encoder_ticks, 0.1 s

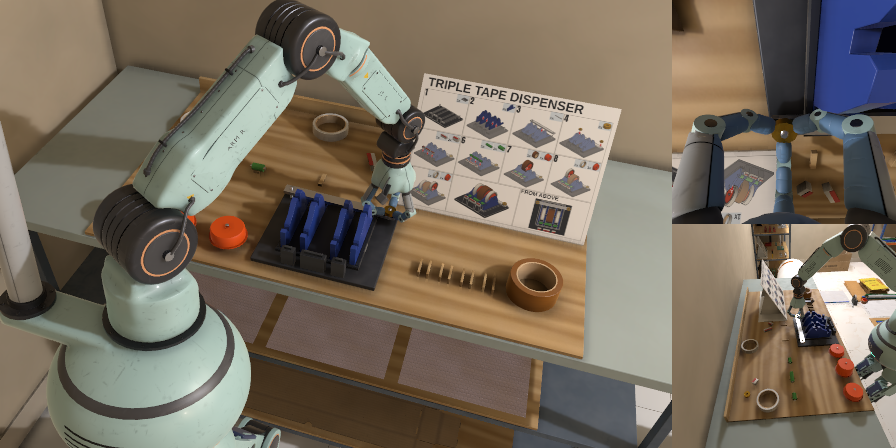R joints 30 43 92 6 38 -93, 459 -276 40, 0 -1 -100, 52 86 -1, 21, tips 0 -19 131, 17 9 132, -16 9 131. Torso joints 280. Base. Camera -613 -478 1035, 69 21 -69, 32 -95 3
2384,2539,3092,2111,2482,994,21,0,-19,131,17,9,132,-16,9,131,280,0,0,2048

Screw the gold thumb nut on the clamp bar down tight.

2385,2540,3091,2112,2485,994,26,0,-23,132,20,10,132,-19,11,131,280,0,0,2048
